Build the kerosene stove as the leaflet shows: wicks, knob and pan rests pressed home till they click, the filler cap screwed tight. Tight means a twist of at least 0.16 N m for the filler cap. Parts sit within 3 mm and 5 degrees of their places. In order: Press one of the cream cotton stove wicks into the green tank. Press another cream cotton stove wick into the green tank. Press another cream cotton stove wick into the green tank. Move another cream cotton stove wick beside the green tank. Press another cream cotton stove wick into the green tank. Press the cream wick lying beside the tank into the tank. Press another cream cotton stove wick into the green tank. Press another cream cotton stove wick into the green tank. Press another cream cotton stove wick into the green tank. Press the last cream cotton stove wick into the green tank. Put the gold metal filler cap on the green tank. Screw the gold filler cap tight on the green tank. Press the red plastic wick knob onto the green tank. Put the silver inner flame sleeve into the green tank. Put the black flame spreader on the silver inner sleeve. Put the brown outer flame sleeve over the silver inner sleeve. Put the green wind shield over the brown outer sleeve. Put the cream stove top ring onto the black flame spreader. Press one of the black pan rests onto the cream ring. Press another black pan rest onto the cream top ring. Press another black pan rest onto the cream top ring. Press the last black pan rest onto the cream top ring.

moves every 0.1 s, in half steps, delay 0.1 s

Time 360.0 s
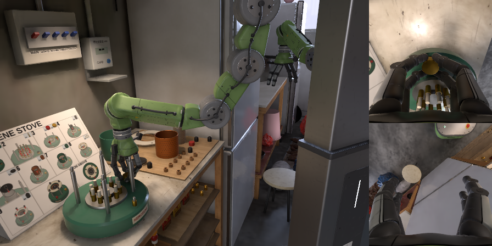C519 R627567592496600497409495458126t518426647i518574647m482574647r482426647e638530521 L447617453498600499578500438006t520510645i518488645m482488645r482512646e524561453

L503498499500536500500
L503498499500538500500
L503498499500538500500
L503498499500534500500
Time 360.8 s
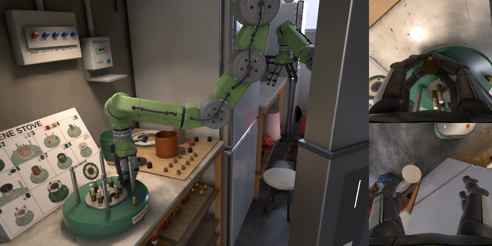C519 R627567592496600497409495458126t518426647i518574647m482574647r482426647e638530521 L447617453498600499550501414006t520509645i518488645m482488645r482512646e524560453

L503498499500532500500
L503498499500536500500
L503498499500536500500
L503498499500538500500
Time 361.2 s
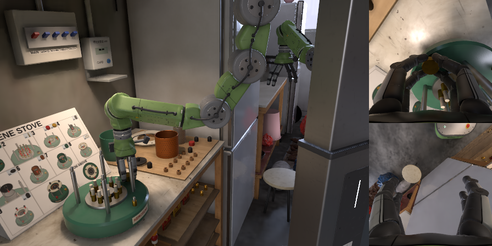C519 R627567592496600497409495458126t518426647i518574647m482574647r482426647e638530521 L447617453498600500527500404006t520509645i518488645m482488645r482512646e524560453

L503498499500536500500
L503498499500522500500
hold
hold
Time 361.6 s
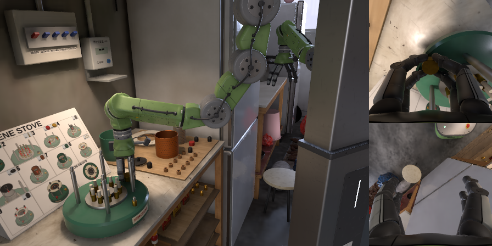C519 R627567592496600497409495458126t518426647i518574647m482574647r482426647e638530521 L448617453498600500510500401006t520509645i518488645m482488645r482512646e524560453

L503498499500514500500
L503498499500530500500
L503498499500538500500
L503498499500538500500
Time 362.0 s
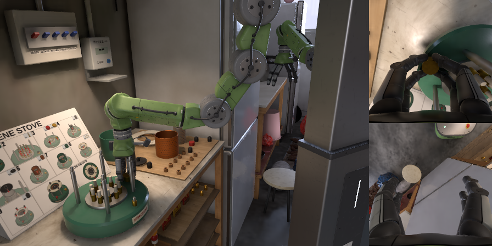C519 R627567592496600497409495458126t518426647i518574647m482574647r482426647e638530521 L448617452498600501493500400006t520509645i518488645m482488645r482512646e524560453

L503498499500538500500
L503498499500536500500
L503498499500522500500
hold
